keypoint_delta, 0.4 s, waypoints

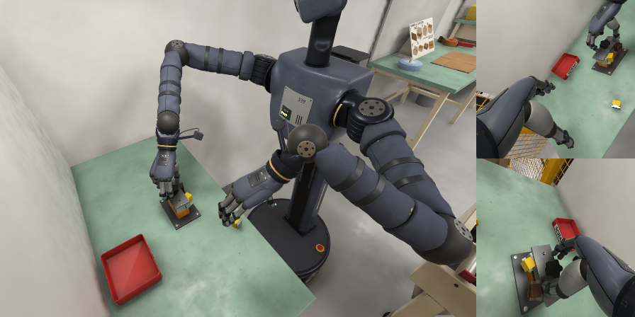R -227 617 526, 0 100 0, -15 0 -99, 55, tips 15 11 124, 24 81 125, 6 82 125, -10 41 66, -21 39 60. L 18 474 340, 0 100 0, 98 0 19, 96, tips 15 12 123, 21 -106 124, 4 -106 125, -13 -107 122, -28 -104 102. Base. Camera 737, -1 68 74, 100 1 0

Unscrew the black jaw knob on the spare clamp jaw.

R500501499545499483454500519t500500500i500501500m500501500r500500499l499500500 L500500500 B500500501
